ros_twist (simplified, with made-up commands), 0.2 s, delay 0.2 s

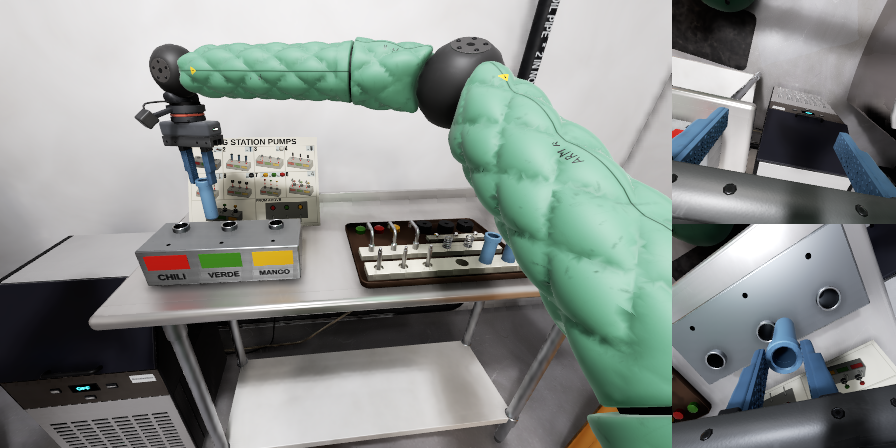R 752 235 1161, -1 0 -100, 30 95 -1, 34. L 484 516 1200, 0 0 -100, 0 100 0, 110. Base. Head -6 27. Camera 151 -2 1344, 88 -10 -46, -10 -99 1

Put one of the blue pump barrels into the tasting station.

right_twist: {linear: {x: 0.018, y: 0.115, z: 0.001}, angular: {x: 0.00, y: 0.00, z: 0.00}}
right_gripper: {position: 0.024}
left_twist: {linear: {x: 0.000, y: 0.000, z: 0.000}, angular: {x: 0.00, y: 0.00, z: 0.00}}
left_gripper: {position: 0.110}
cmd_vel: {linear: {x: 0.000, y: 0.000}, angular: {z: 0.00}}
head: {pan: 0.00, tilt: 0.00}
